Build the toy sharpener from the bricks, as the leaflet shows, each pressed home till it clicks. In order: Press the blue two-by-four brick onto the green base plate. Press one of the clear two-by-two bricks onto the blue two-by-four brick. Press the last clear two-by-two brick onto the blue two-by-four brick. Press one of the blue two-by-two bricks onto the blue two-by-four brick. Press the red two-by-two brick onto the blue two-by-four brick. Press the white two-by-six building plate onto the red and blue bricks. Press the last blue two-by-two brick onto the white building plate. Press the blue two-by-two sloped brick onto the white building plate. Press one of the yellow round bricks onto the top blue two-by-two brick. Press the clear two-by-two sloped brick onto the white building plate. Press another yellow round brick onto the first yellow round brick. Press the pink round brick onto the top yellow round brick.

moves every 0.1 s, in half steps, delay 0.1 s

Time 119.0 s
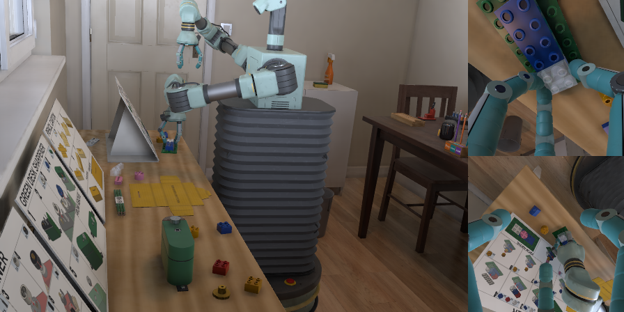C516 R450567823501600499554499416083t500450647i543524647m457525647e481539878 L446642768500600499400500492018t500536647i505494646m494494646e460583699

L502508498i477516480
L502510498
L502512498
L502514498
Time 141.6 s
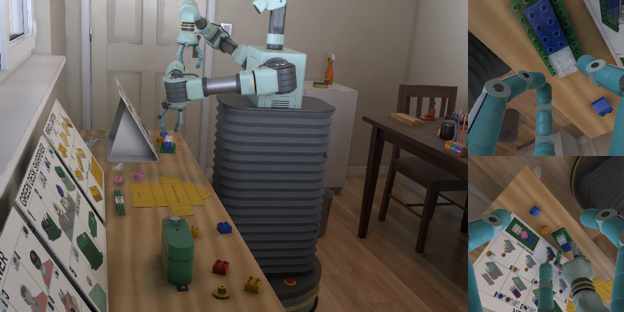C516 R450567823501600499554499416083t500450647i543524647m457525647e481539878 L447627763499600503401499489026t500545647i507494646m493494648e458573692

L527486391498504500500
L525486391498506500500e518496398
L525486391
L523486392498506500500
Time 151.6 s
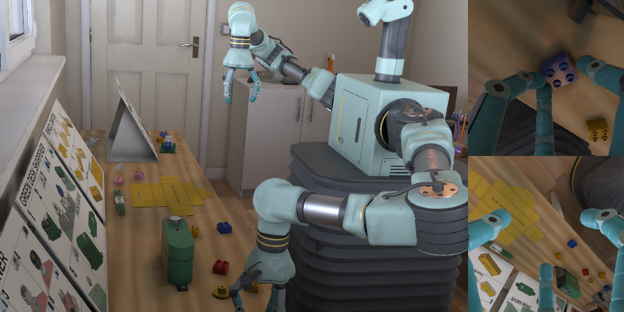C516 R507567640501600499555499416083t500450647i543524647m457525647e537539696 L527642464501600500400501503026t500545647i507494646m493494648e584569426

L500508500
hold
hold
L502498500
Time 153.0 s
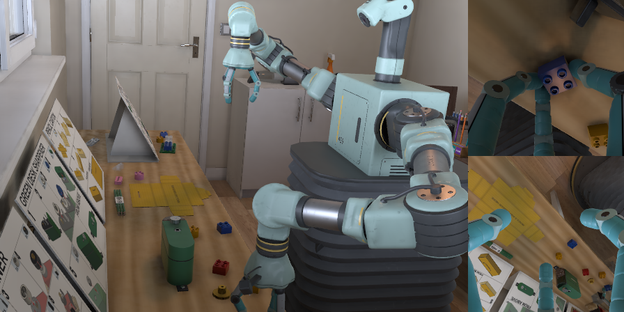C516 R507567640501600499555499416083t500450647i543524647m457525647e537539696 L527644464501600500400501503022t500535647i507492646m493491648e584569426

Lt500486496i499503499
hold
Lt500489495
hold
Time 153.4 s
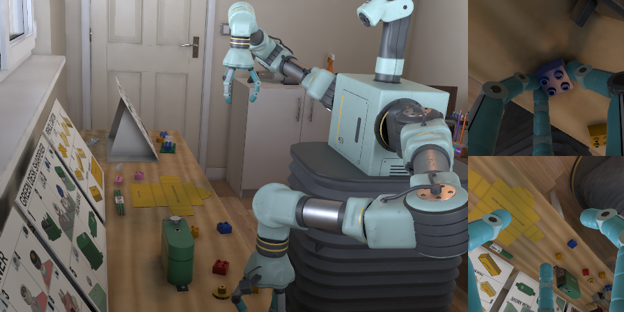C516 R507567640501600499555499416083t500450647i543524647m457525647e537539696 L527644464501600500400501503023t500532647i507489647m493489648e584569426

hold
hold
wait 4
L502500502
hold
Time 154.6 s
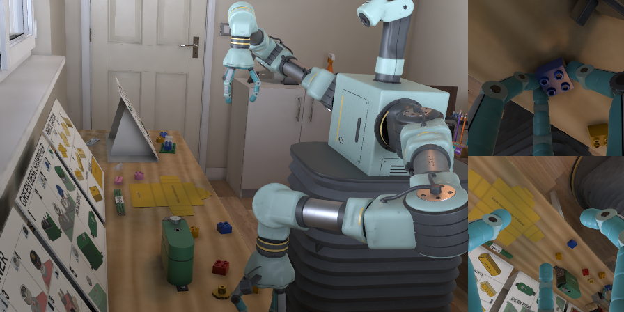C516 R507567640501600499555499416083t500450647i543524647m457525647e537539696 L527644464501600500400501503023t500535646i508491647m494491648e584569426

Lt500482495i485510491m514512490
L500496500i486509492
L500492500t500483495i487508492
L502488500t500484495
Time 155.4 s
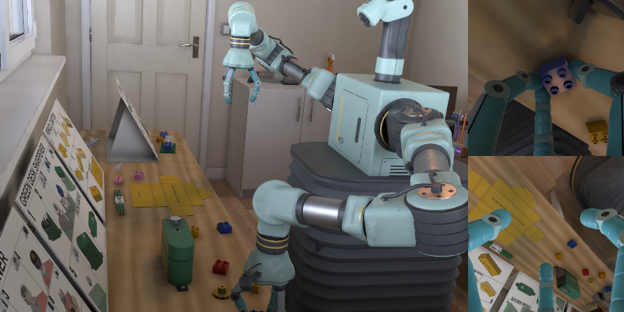C516 R507567640501600499555499416083t500450647i543524647m457525647e537539696 L527643464500600500400500503020t500535647i506493646m495492647e584569426

hold
L504484501
L504470499i489509492m512511491
L506450499
L509436496
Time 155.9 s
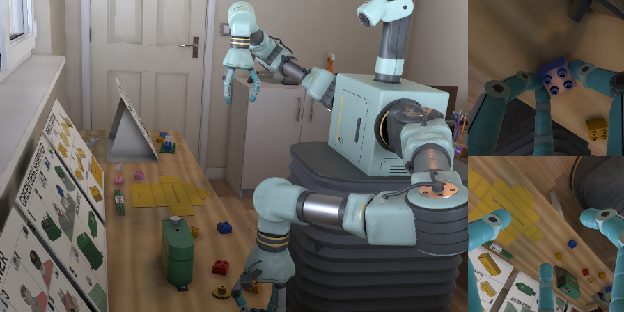C516 R507567640501600499555499416083t500450647i543524647m457525647e537539696 L527641464501600500400501503020t500535647i506493646m495492647e585568426

L518422493500498500500
L529414487500496500500
L542418484500494500500
L546428483500494500500
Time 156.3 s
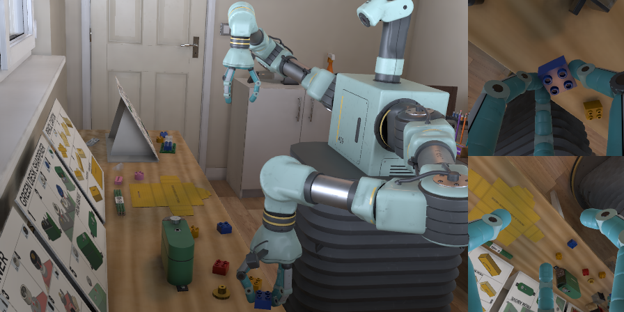C516 R507567640501600499555499416083t500450647i543524647m457525647e537539696 L530629463500600500400500502020t500535647i506493646m495492647e588564424

L542444484
L531458488500496500500
L518474493t500483494i489509493m511511492
L509486498
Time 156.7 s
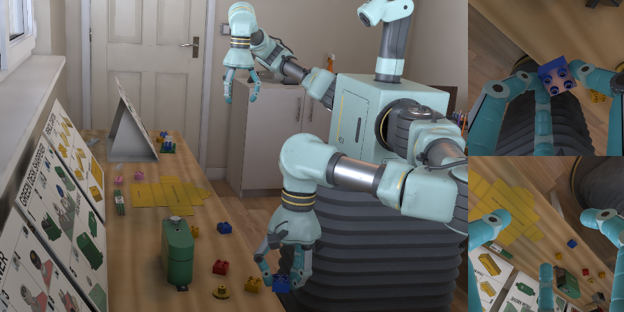C516 R507567640501600499555499416083t500450647i543524647m457525647e537539696 L536619460500600500400500499020t500535647i506493646m495492647e596560423

hold
hold
hold
R502504488500498500500t500505500i496498500m504498500
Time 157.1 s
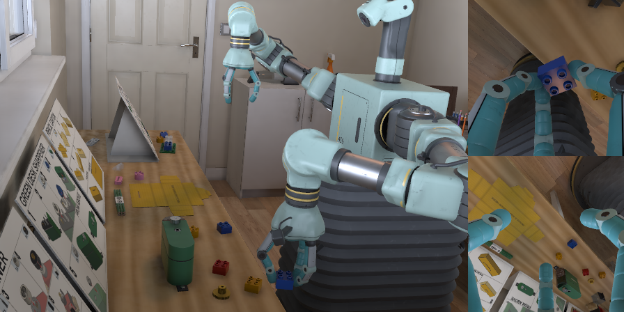C516 R507567640501600499555499416083t500450647i543524647m457525647e537539696 L537617460500600500400500499020t500535647i506493646m495492647e597559423

R503510472500494500500
R504520450500490500500t500505500m504498500
R503528431500488500500i496498499m504498499
R503538411500484500500t500508499i489494498m511494498 Li490510493m510512492
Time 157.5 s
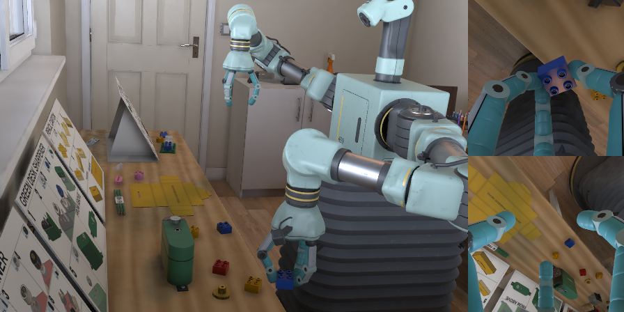C516 R507569635501600500558499418074t500455647i539523647m460523647e534539694 L537617460500600500400500499020t500535647i506493646m495492647e597559423

R504544397500480500500t500501500i499500500m501499500
R503548391500478502500t500498500
R503548391498478500500
R502550388498478500500
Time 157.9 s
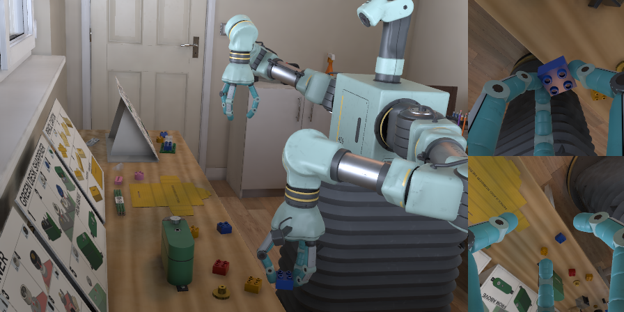C516 R508577618500600501566500425069t500457647i536521647m463521646e522542684 L537617460500600500400500499020t500535647i506493646m495492647e597559423

R502552386498480500500i501500500
R504554387500480502500
R508552387500478502500
R507552389498478502500 Lm509512493
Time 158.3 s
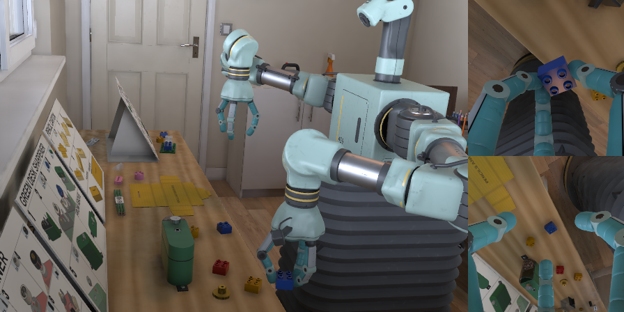C516 R508586599500600501575500434071t500456646i538522647m462522647e508546668 L537617460500600500400500499020t500535647i506493646m495492647e597559423

R507552389498478500500
R505556389498478500500
R506558387500478500500
R506554387500478502500
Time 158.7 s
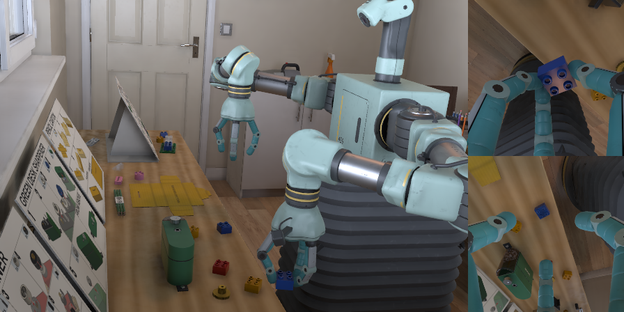C516 R509596580501600500583500444071t500456646i538522647m462522647e499552649 L537618460500600500400500499020t500535647i506493646m494492647e597559423

R506550387498480502500
R506544385498482502500
R507542383498482500500
R507540381498482500500
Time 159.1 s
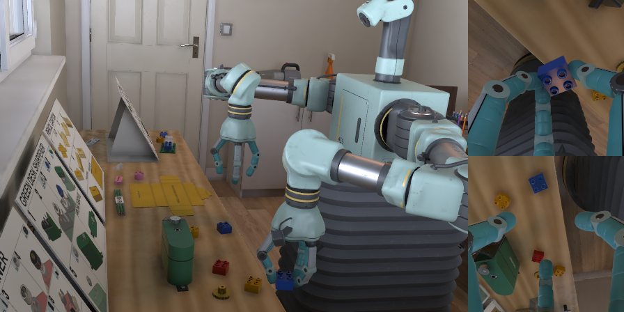C516 R509604560500600501589500454071t500456646i538522647m462522647e495557630 L537618460500600500400500499020t500535647i506493646m494492647e597559423

R507538383500482500500 Li491510494
R509538382498482502500
R511538382498482502500
R511536380498482502500
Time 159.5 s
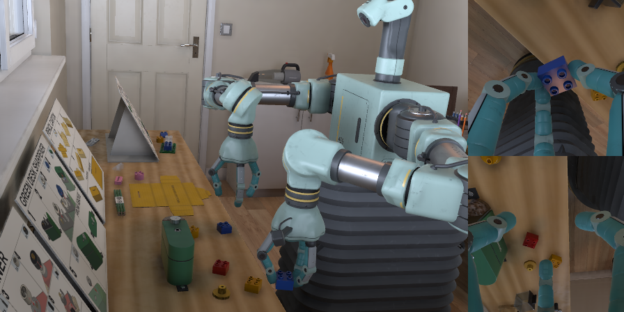C516 R511611540501600501593500464071t500456646i538522647m462522647e495560610 L537618460500600500400500499020t500535647i506493646m494492647e597559423

R509536383498482502500
R505546399500484502500e531534402
R501560421500488502500
R502572449498492500500
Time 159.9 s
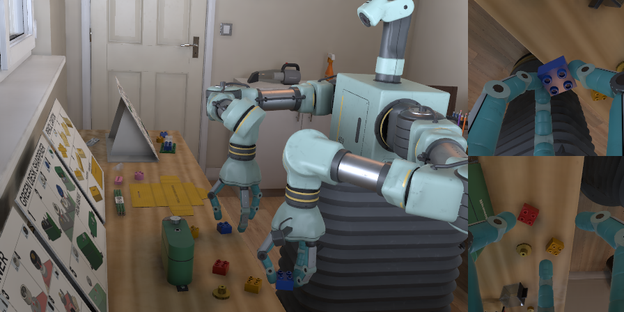C516 R512619520500600501596500473071t500456646i538522647m462522647e499563591 L537617460500600500400500499020t500535647i506493646m494492647e597559423

R499576471
R498566487
R499552496
R500530502500500502500
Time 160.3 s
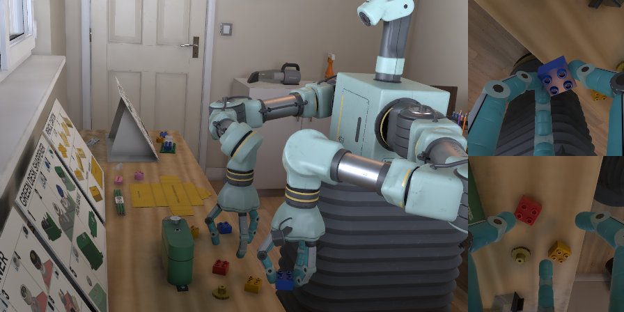C516 R512631515501600500597499476071t500456646i538522647m462522647e503572585 L537618460500600500400500499020t500535647i506493646m494492647e597559423

hold
R502502502
hold
hold
hold
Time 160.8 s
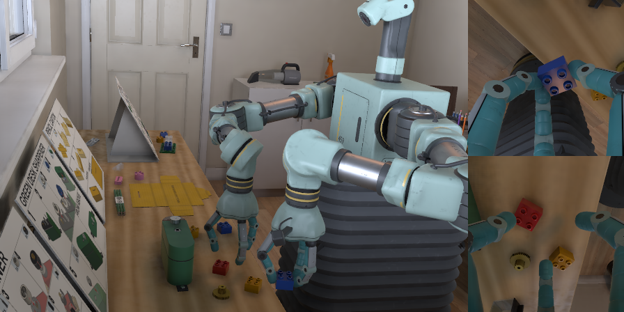C516 R511634515500600500597500476071t500456646i538522647m462522647e503574585 L537618460500600500400500499020t500535647i506493646m494492647e597559423

hold
hold
R501496504
R501496506
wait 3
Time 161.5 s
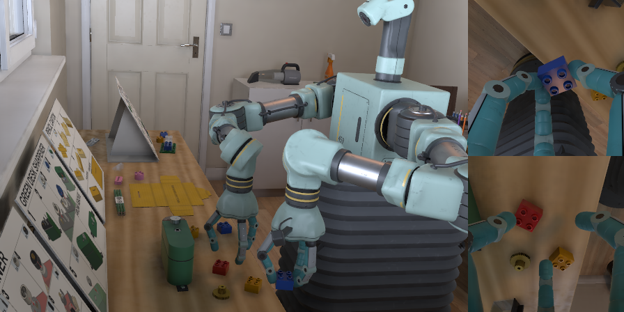C516 R511634515500600500597500476071t500456646i538522647m462522647e503574585 L537618460500600500400500499020t500535647i506493646m494492647e597559423

hold
Ri494497501m505497501
Ri496498502m504498502
Ri496498502m504498502
Ri496497502m504498502
Rm504498501
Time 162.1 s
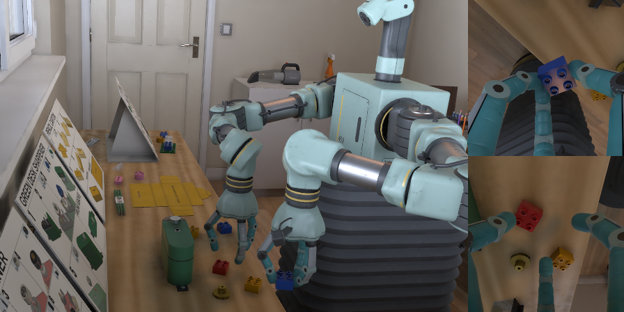C516 R511634515500600500597500476066t500456646i534520649m466520648e503574585 L537618460500600500400500499020t500535647i506493646m494492647e597559423

Ri496497501m504498501
Ri495497501m504497501
Ri494497500m505497501
Ri493497500m506497500
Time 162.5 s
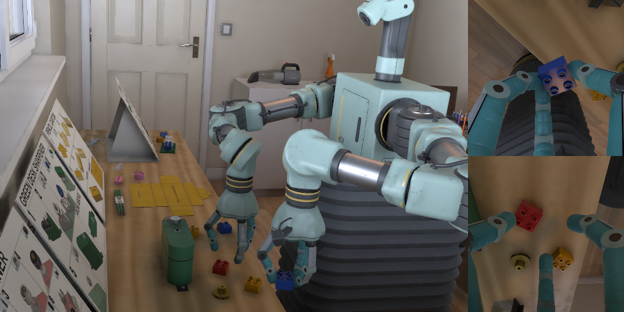C516 R511634515500600500597500476059t500456646i529517650m470517650e503574585 L537618460500600500400500499020t500535647i506493646m494492647e597559423

Ri493496499m507496500 Li492511494m509512494
Ri493496499m507496499
Ri493496499m507496499
Ri493496499m507496499
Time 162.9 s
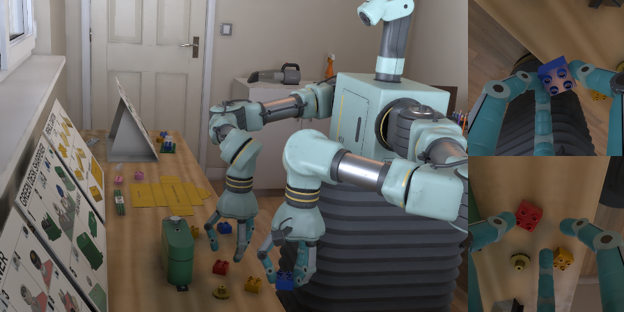C516 R511634515500600500597500476047t500456646i521512650m478513650e503574585 L537618460500600500400500499020t500535647i507493646m495492648e597559423

Ri493496498m507496498
R500500502i493496498m507496498
R500502500i493496498m507496498
R496506499m506497499
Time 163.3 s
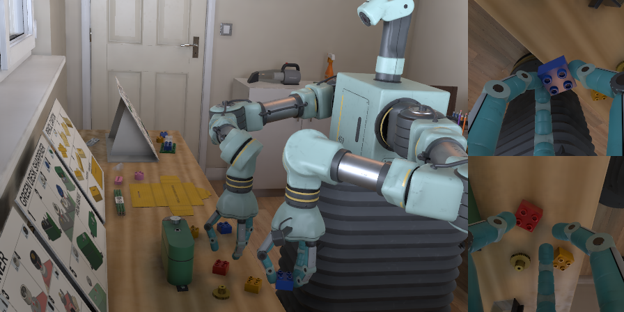C516 R511634515500600500597500476034t500456647i513508648m486508648e503574585 L537618460500600500400500499020t500535647i507493646m495492648e597559423

R494510499
R493516497
R491520496
R493524497
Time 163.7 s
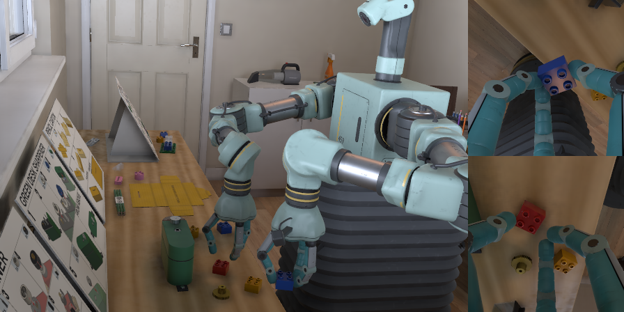C516 R510636515500600500597500476026t500456647i508505647m491505647e503575585 L537618460500600500400500499020t500535647i507493646m495492648e597559423

R494526499500502500500
R498526502
R500524502
R500518500
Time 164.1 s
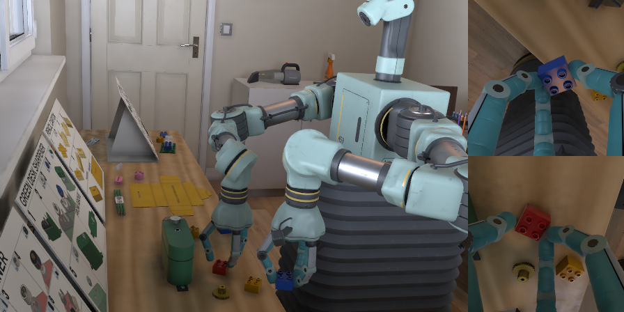C516 R509641514500600501597500475026t500456647i508505647m492505647e504578584 L537618460500600500400500499020t500535647i507493646m495492648e597559423

R502514500
R502508502
R502504502
hold
